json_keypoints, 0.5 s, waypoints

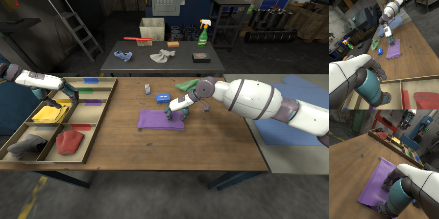R 622 -69 828, 0 0 -100, 10 100 0, 45, tips 21 25 153, 30 91 155, 5 91 155. L 585 451 995, 0 0 -100, -41 91 0, 41, tips 21 -27 154, 30 -89 155, 6 -89 155. Base. Head 0 50. Camera 205 0 1410, 64 0 -77, 0 -100 0
{"right": {"points": [622.1, -69.1, 948.5, 618.7, -101.6, 828.5, 625.1, -36.9, 828.4], "thumb": [20.8, 25.4, 153.3], "index": [29.8, 90.8, 155.0], "middle": [5.4, 90.8, 154.7]}, "left": {"points": [584.6, 450.6, 1115.3, 572.6, 478.7, 995.3, 597.9, 423.1, 995.3], "thumb": [21.3, -27.3, 153.6], "index": [30.0, -88.7, 154.5], "middle": [5.8, -88.8, 154.7]}, "base": [0.0, 0.0, 0.000], "head": [0.001, 0.879]}

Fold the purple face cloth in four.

{"right": {"points": [622.3, -68.9, 944.2, 619.1, -101.5, 824.3, 625.3, -36.6, 824.2], "thumb": [20.9, 25.2, 153.3], "index": [29.8, 90.7, 154.0], "middle": [6.4, 91.7, 154.6]}, "left": {"points": [584.5, 450.6, 1115.4, 572.4, 478.6, 995.4, 597.7, 423.1, 995.4], "thumb": [21.4, -27.1, 153.6], "index": [30.0, -88.4, 154.5], "middle": [5.8, -88.4, 154.6]}, "head": [-0.001, 0.878]}
